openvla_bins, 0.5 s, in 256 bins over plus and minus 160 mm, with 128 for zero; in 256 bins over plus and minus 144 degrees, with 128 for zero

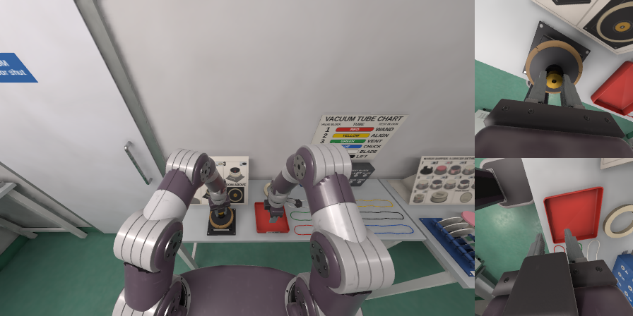R 161 269 740, 0 73 69, -1 -69 73, 42. L -84 275 803, 0 73 69, 96 -19 21, 30. Base. Camera 1713, 0 -73 -69

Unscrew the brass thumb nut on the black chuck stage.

128 128 128 128 128 128 114 128 128 128 128 102 103 2 128 128 128
